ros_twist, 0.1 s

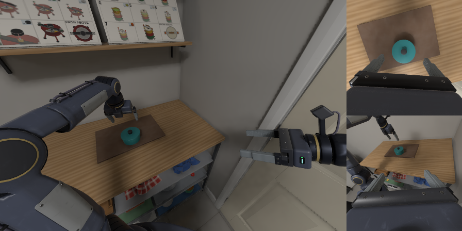R 346 -153 282, 32 84 -43, 90 -41 -14, 110. L 469 379 186, 31 13 -94, 40 -92 0, 110. Base. Camera 56 20 561, 79 18 -59, 23 -97 0

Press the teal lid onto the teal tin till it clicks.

finished: true
